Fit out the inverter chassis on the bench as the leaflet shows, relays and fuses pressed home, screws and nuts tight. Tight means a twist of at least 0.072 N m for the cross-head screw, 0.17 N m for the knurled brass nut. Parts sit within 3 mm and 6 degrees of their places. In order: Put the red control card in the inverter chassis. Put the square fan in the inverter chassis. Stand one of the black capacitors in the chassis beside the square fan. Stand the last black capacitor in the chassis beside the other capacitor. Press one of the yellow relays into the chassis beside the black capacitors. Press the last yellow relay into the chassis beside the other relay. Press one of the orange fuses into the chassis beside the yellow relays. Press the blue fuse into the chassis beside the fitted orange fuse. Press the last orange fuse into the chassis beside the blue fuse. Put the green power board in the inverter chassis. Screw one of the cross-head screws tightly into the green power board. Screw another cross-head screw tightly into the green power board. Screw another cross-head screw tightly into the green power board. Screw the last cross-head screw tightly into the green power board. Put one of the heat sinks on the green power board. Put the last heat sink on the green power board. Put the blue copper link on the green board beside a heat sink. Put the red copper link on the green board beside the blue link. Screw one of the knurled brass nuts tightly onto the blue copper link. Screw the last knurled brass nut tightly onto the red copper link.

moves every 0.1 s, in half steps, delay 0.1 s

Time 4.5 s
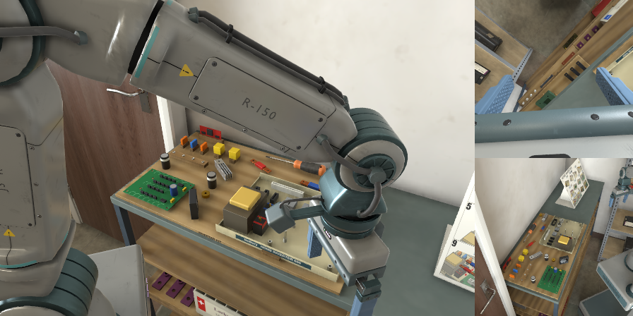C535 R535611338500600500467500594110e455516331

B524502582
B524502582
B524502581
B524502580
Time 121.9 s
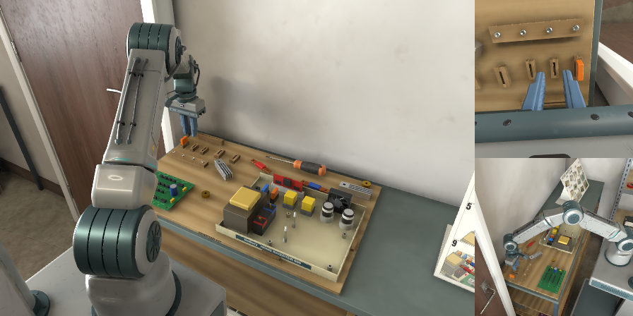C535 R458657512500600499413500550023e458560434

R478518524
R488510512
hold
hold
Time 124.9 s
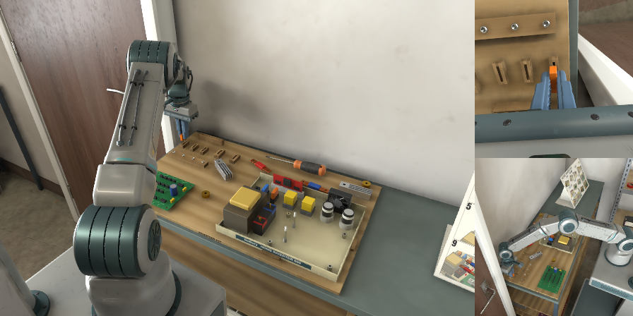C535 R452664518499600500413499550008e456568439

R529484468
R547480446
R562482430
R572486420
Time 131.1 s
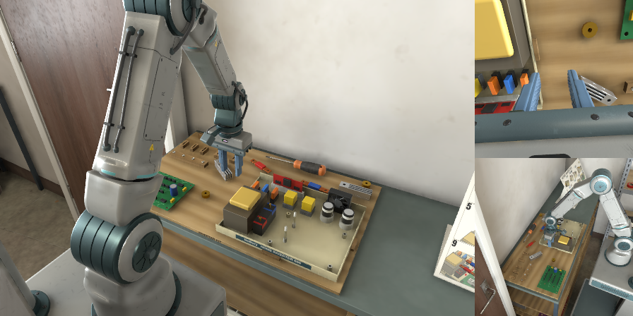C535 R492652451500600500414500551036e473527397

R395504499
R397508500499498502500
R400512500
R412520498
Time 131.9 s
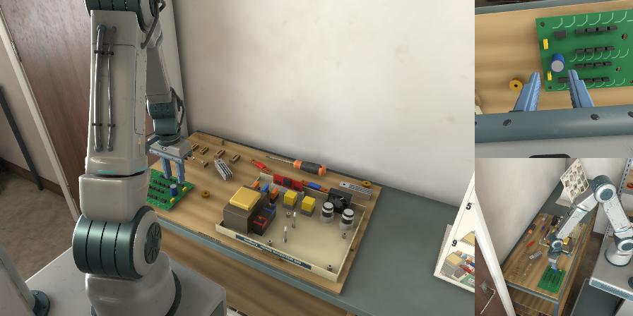C535 R453658451500600500414500550036e457527402

hold
hold
hold
R502518497
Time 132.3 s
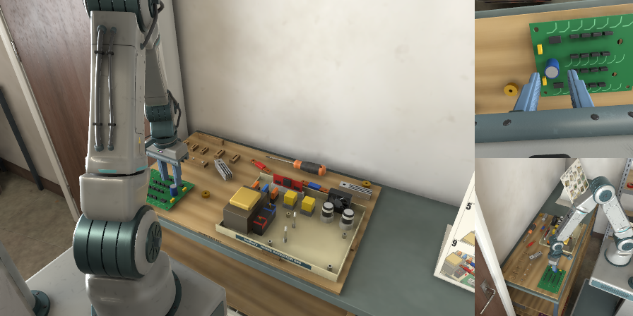C535 R452659451500600500414500550036e457528402

R505536496
R504542498
R501532498
R501518498
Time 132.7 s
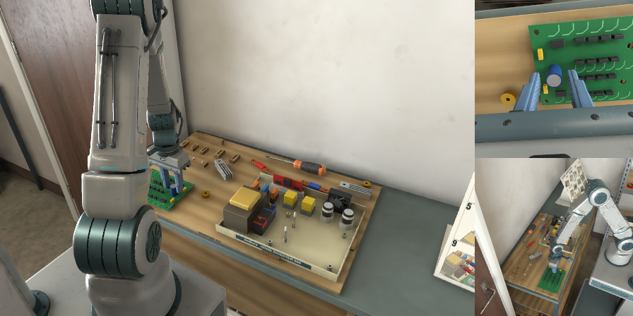C535 R452666451499600500414500550036e457531406

hold
hold
hold
R500500500500500500464
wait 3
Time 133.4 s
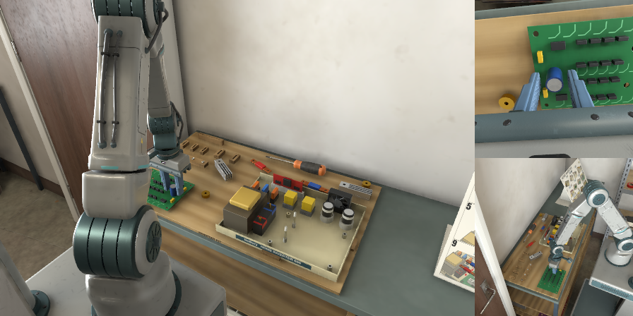C535 R452668451500600500414500550036e457532408

hold
hold
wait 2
R500490500
R502482501
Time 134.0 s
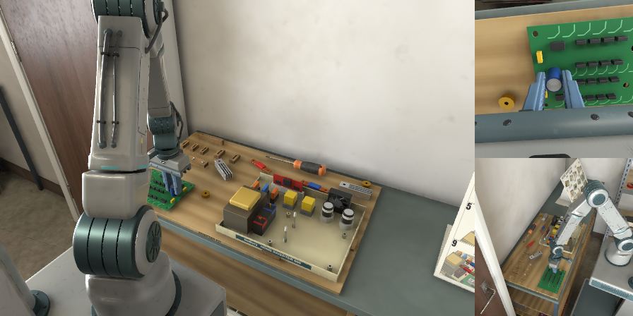C535 R452668451500600500414500550021e457532408

R502478501
R500478500502500501500
hold
R501494498
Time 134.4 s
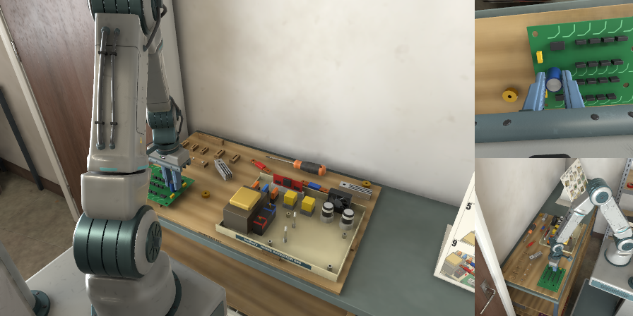C535 R453663451500600500414499550021e457530405

hold
hold
R508482495
R519462488
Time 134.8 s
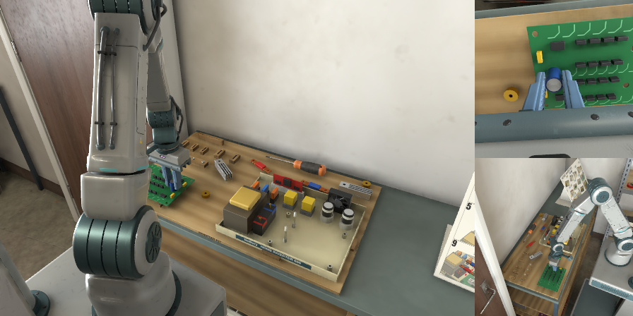C535 R453663450499600500414499550021e457529404

R541444478
R560436471
R576442464
R586454459
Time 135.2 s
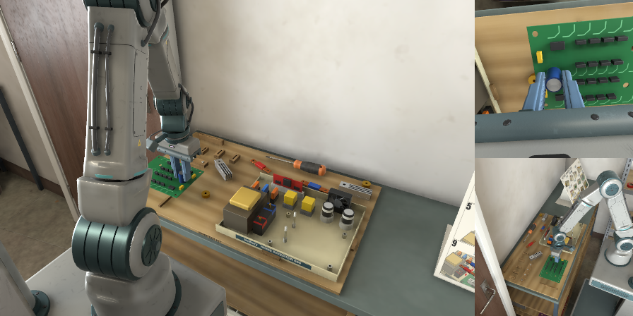C535 R463651446499600501413499550021e460523393

R594472454
R596486451
R598494447
R599498445
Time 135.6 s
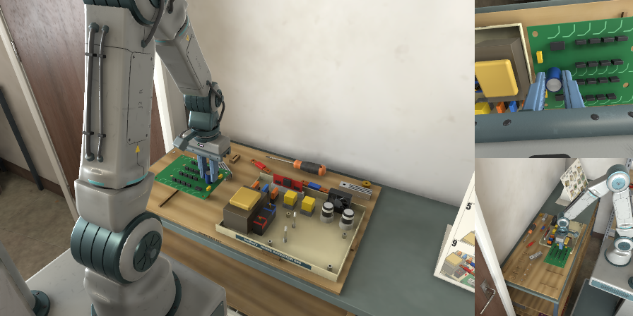C535 R483646435499600501414499550021e465519382

R598500447
R595502448
R594500449
R596496451
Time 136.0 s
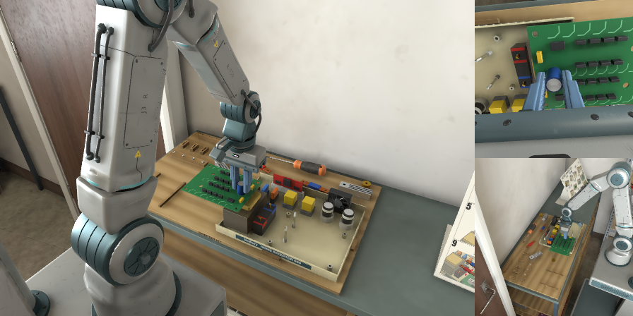C535 R504646424499600501414499550021e471519378

R596498451
R596500451
R596500451
R597498452
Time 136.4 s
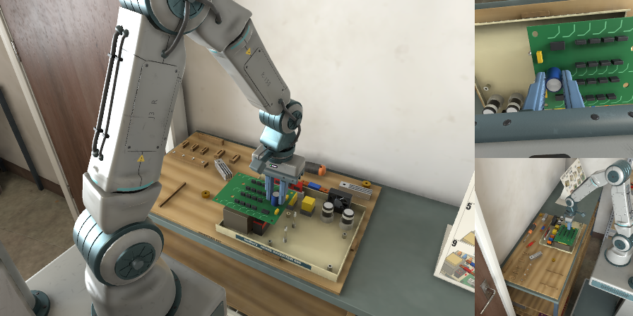C535 R524646413499600501413499550021e479521376

R596502451
R596508451
R590518452
R579528459
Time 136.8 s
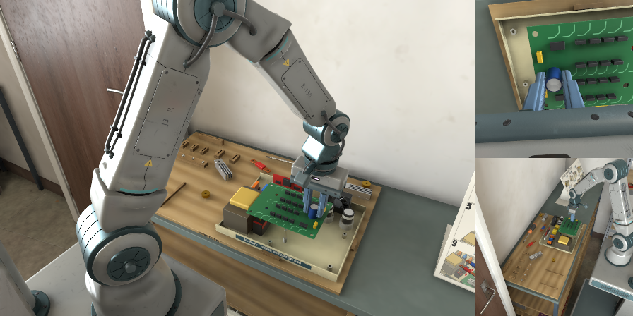C535 R545647402499600500414499550021e490524374

R550536476
R521536492
R504520498
R498506499
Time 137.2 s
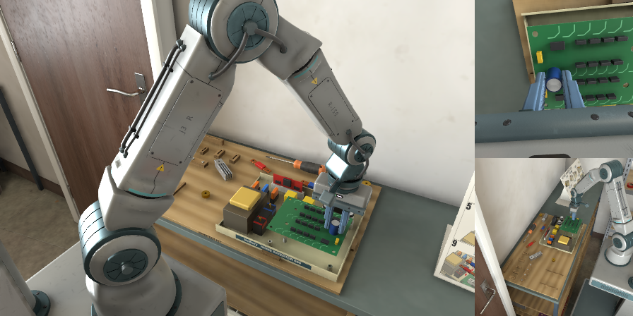C535 R554654397499600500414499550021e500530375

hold
R499498502
hold
hold
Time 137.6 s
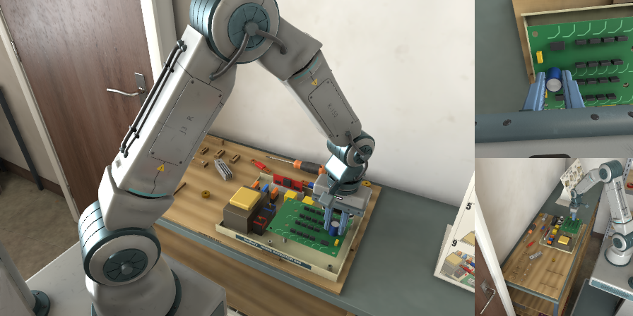C535 R554654397499600500414499550021e500530375

R499502502
R499506502
R499506502
R498504499
R498502499
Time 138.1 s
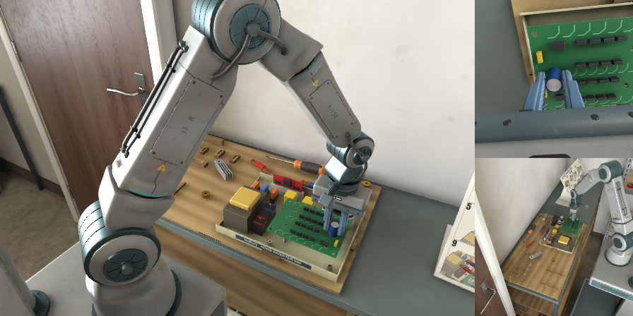C535 R554655398499600500414499550021e501530375

R500502500
R502504501
R500506500
hold
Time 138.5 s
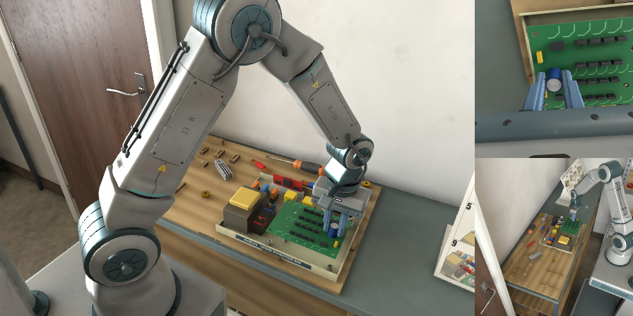C535 R554656398499600500414499550021e501531375

hold
hold
R500512500
R498524499
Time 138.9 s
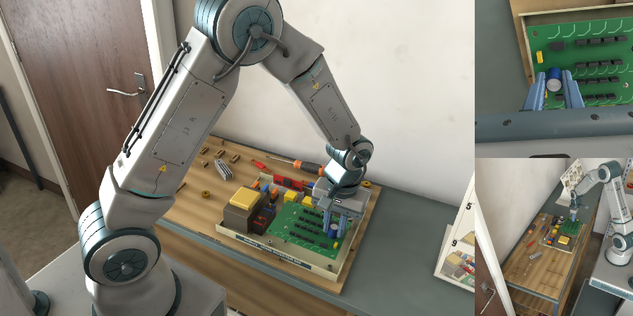C535 R554657397500600500414499550021e502531375

R498530499
R501528503
R501524503
R501520503
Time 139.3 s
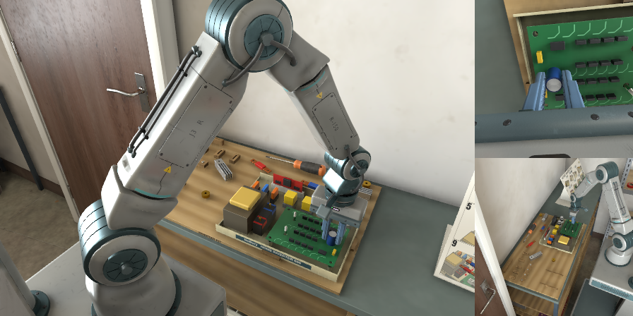C535 R554664398499600500414499550021e506535377

R500510500
hold
hold
R500500500498500499515
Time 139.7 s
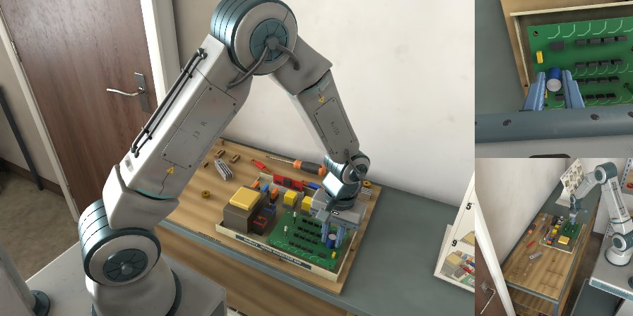C535 R554665398499600500414499550021e507535378

R500500500498500499511
R497500501500500500500
hold
R501500498
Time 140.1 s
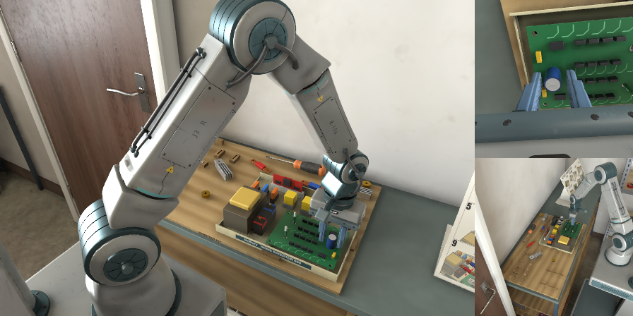C535 R554665398500600500414500550032e507535378

hold
hold
hold
R500478500
R498456503
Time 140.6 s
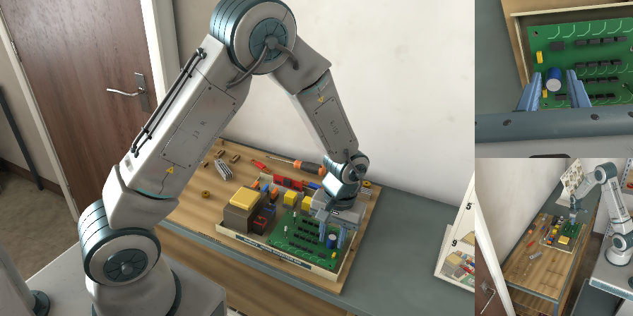C535 R554665398500600500414500550032e506534378

R481440519
R459438541500498500487
R441454562
R428474576
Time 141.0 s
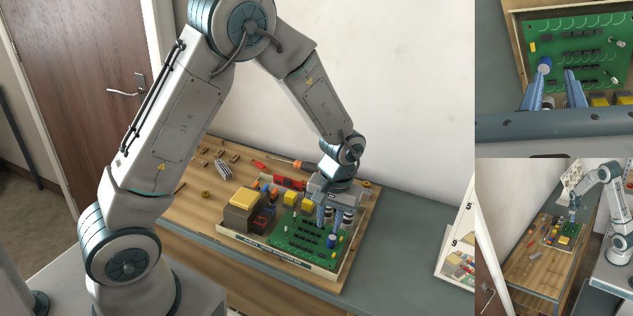C535 R550654402500600500413500550019e498529377

R424492583
R424498583
R426500584
R427500585500498500500
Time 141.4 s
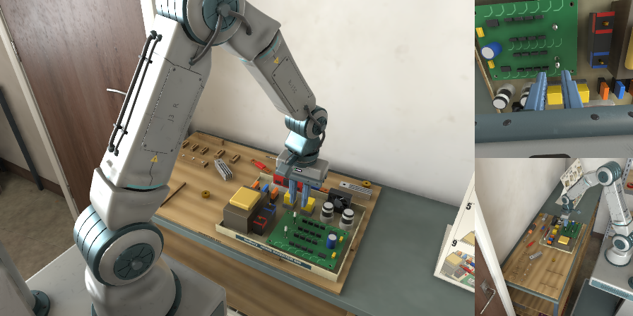C535 R534651419500600500413500550019e488526383

R427502582
R425502581
R426502579
R428500580502498501500
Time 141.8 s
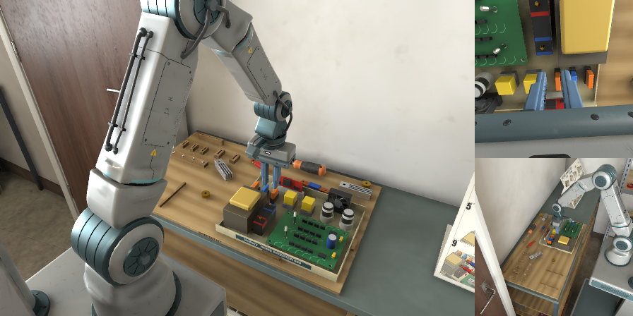C535 R518651437500600500413501549019e482527391

R427500582
R425500581
R424502578
R425502576
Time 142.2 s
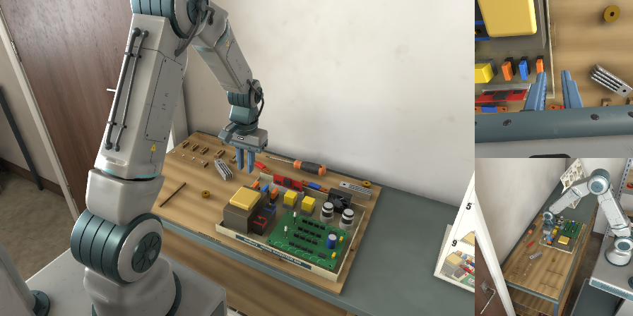C535 R502651455500600500412500548019e476529399

R425504576500498500500
R424506578
R426520579
R430536577
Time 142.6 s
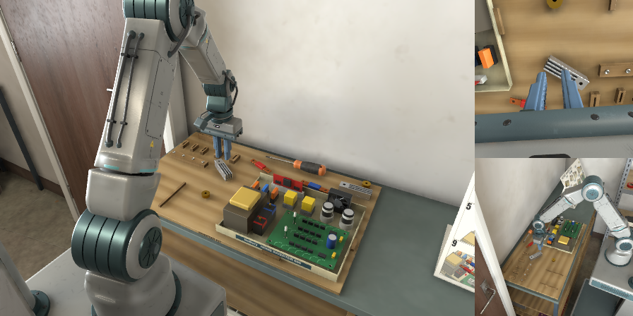C535 R486652471500600500412500547019e469534409

R439550566502498501500
R450554551
R469546532
R484532518
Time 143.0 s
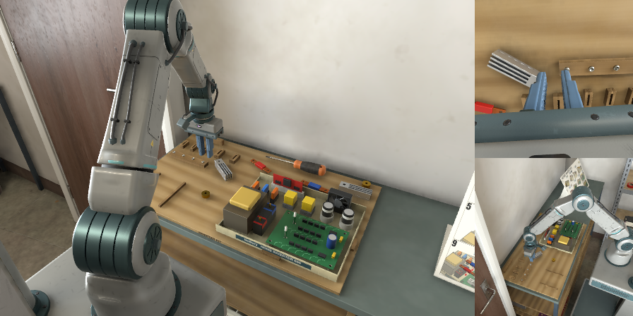C535 R473662486500600500412500547019e464544421

R495516509
hold
hold
hold
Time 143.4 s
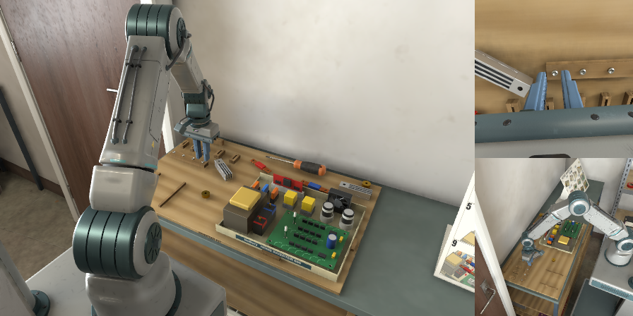C535 R471666488500600500412500547019e463547424

R501508498
R500516500
R500518500
R499514502
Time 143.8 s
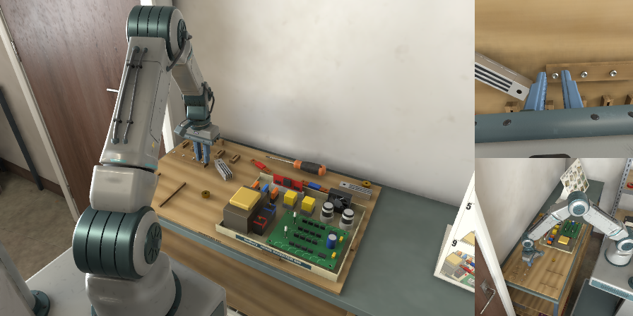C535 R471668488500600500412500547019e464548425

R500508500
hold
hold
hold
R498500499499500502481
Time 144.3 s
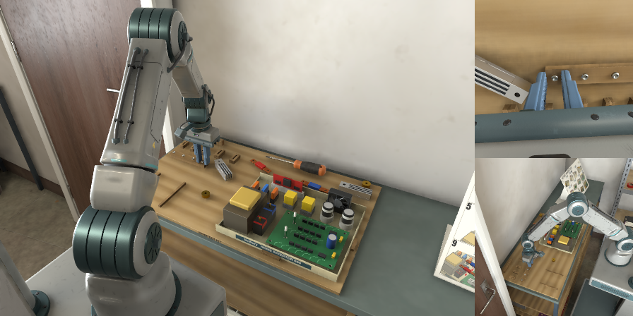C535 R471670488500600500412500547019e464549426

hold
R500500500500500500500
hold
hold
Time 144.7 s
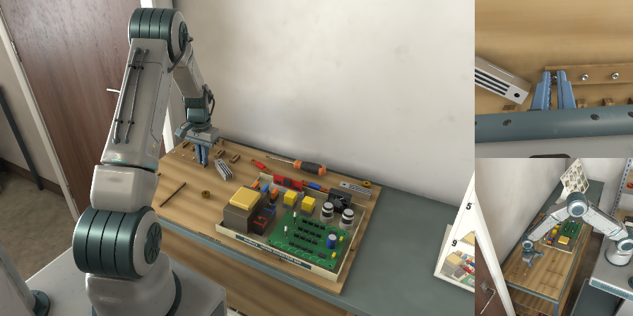C535 R470670488499600500412499547008e464550426

hold
R500490500
R500480500
R500476500
R502480501
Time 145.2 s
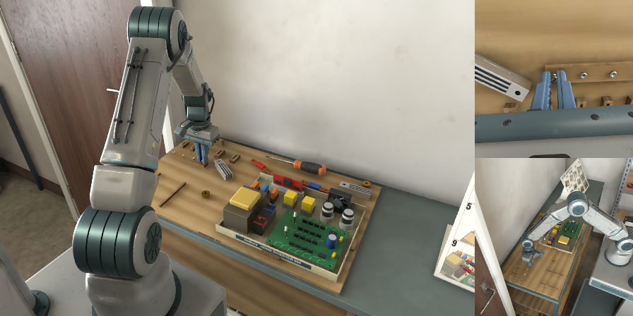C535 R470668488499600500412499547008e464548425

R502488501
hold
hold
hold
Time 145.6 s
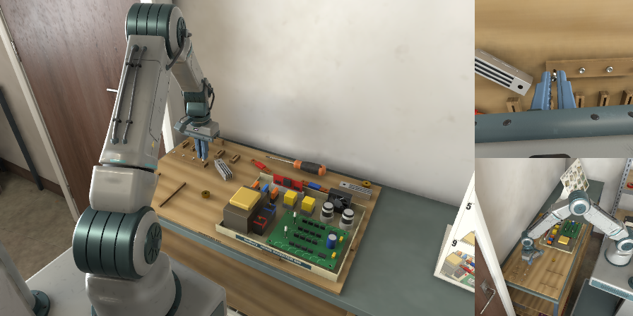C535 R471665489499600500412499547008e464547424

R506490494500488500500
R514478485500476500500
R527468472500460500500
R538464460500444500500
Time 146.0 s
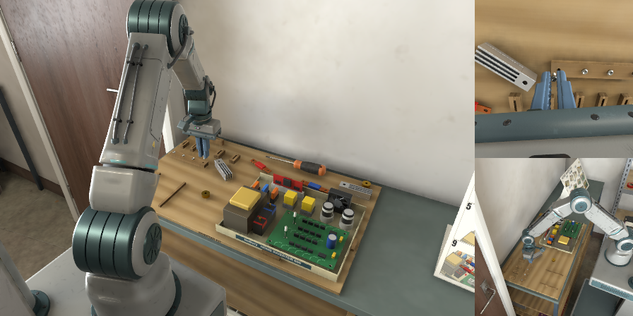C535 R473662487499600500406499535008e465545422

R550464449500430500500
R560468440500418500500
R566478435499410502500
R570486430497406501500
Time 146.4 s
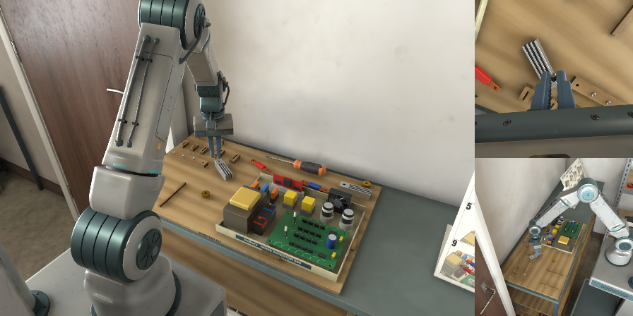C535 R484655475499600500402500481008e474538412

R573494427498406499500
R574498425500408500500
R575500424500408500500
R575498426500408500500
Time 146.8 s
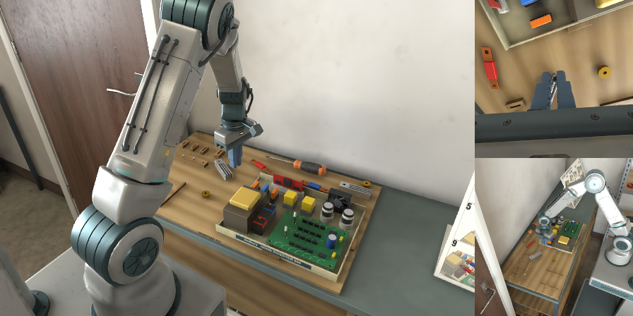C535 R502654457500600499444499417008e489533396

R577498427500410500500
R577500427500408500500
R577502427500406500500
R571504429500406500500
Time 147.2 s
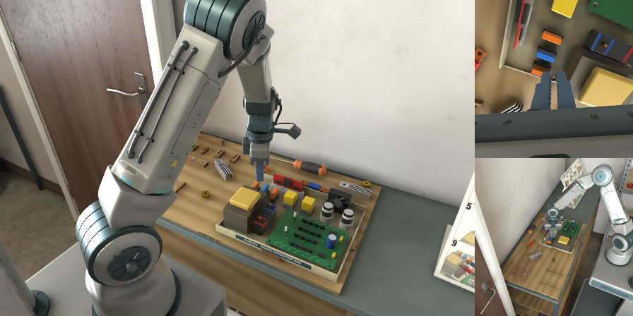C535 R517654443500600500501500400008e498532386

R561508439500408500500
R550516449500414500500
R542528458500424500500
R535538465500438500500
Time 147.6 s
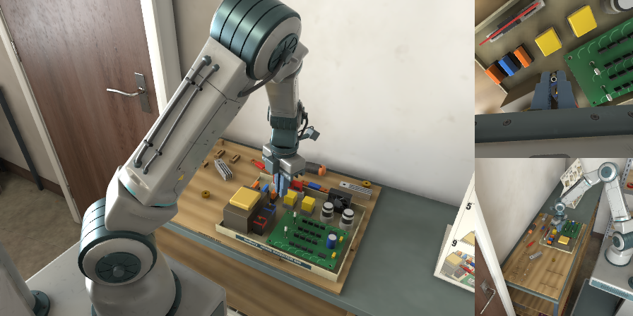C535 R530656431500600500562500421008e508534373

R521540480500458500500
R509532494500476500500
R503518499
R500506500
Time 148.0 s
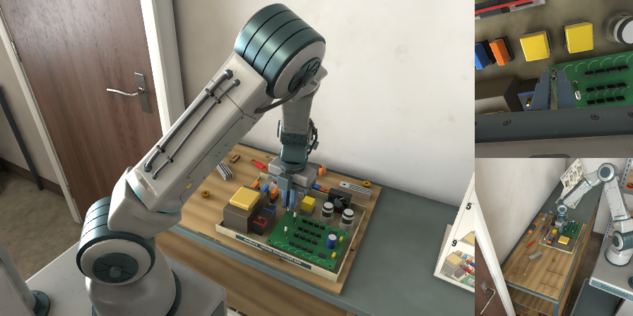C535 R533664427500600500581500442008e515540370

hold
hold
R500502500
R502506501500498500500
R502506501
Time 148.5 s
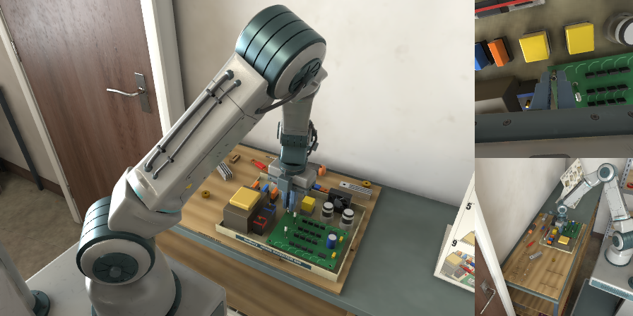C535 R533664427500600500581500442008e516540370

R500504500
R498504499
R500506500
R501508498
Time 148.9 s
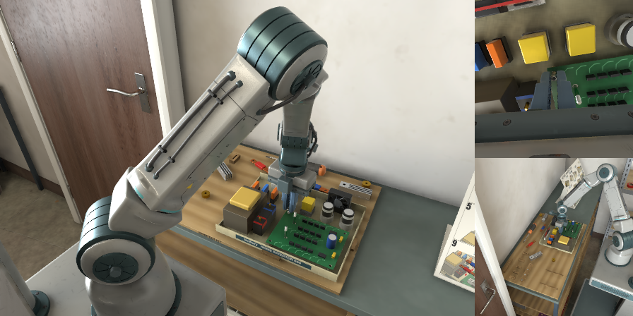C535 R534665427500600500582500442008e516541371

R499506497
R498504499
hold
hold
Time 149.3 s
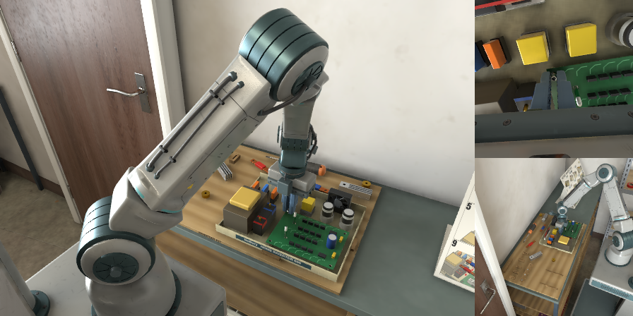C535 R533667427500600500582500442008e517542371

hold
R500504500
R500508500
hold
hold
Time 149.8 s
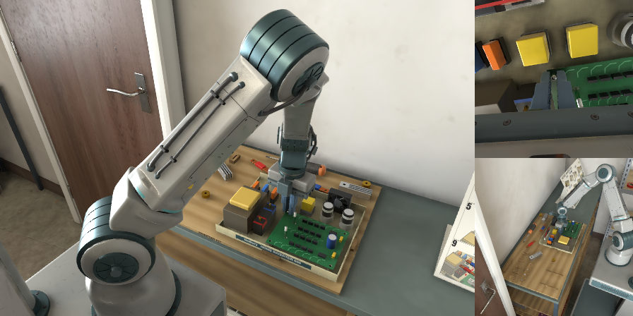C535 R533667427500600500582500442008e517542371

R501504498499550497500
R503504499498600499500
R503504499500618500500
R503504499500620500500
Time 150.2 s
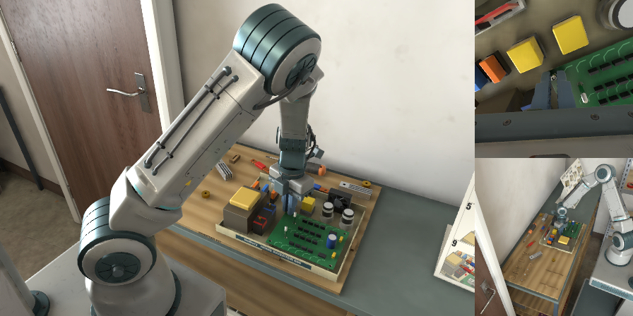C535 R533667427500600500556499417008e514540375

R503504499500622500500
R501504498498622499500
R503504499498622499500
R503504499498620499500
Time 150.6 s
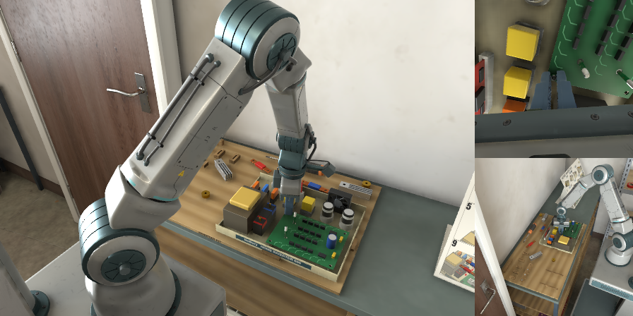C535 R533667427500600500471500404008e508537382

R501504498500620500500
R501504498500622500500
R501504498498622499500
R501504498498622499500
